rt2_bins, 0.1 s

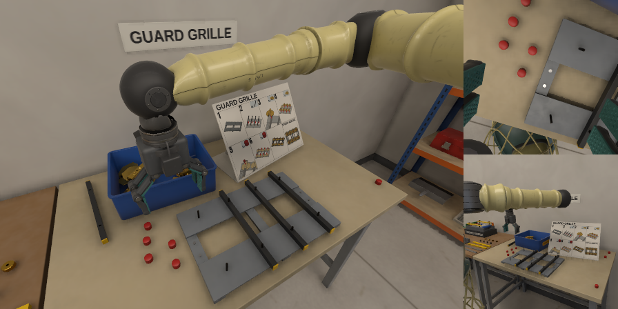R 610 -332 211, 0 0 -100, -58 -82 0, 111. Base. Camera 373 -76 555, 30 -76 -58, -93 -37 1

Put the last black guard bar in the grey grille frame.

0 130 130 128 128 128 128 2 128 128 127
